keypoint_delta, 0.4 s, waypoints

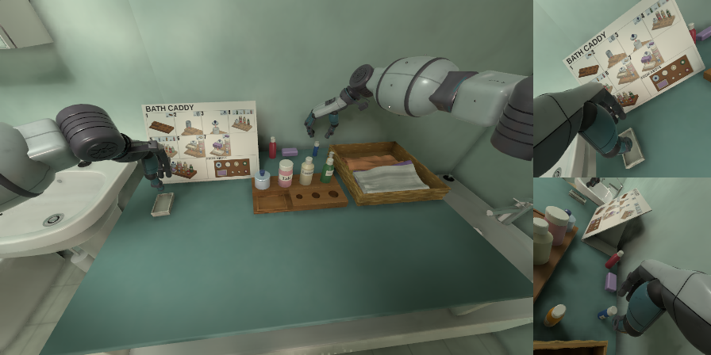R 233 406 752, 4 99 15, -97 0 26, 44, tips 21 26 153, 30 90 154, 6 90 154. L -329 402 449, 1 100 -1, 14 -1 -99, 41, tips 22 -27 153, 30 -88 155, 5 -89 154. Base. Head -6 41. Camera 527, 0 66 75, 100 0 0

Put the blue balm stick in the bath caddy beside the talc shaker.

R499526501504499500495499503t500500500i500500500m500500500 L476521498500501495499501504t500500500i500500500m500501500 B500500500
